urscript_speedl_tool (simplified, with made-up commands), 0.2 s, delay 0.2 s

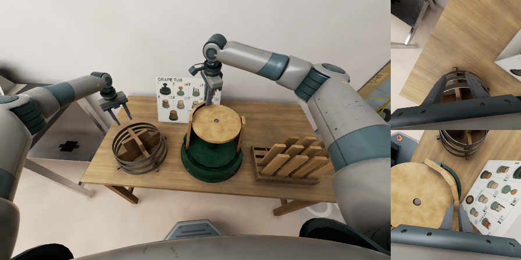R 59 480 554, -4 100 9, -31 -10 95, 14. L -418 643 578, 3 100 -4, 79 0 61, 60. Base. Head -5 52. Camera 787, 0 79 62, 100 0 0

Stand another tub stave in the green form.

right: speedl(in_tool([-0.002, 0.000, -0.020, 0.00, 0.00, 0.00]), a=5)
right: rq_move(183)
left: speedl(in_tool([0.000, 0.000, 0.000, 0.00, 0.00, 0.00]), a=5)
left: rq_move(135)
set_base([0.000, 0.000, 0.00])
set_head([0.00, 0.00])
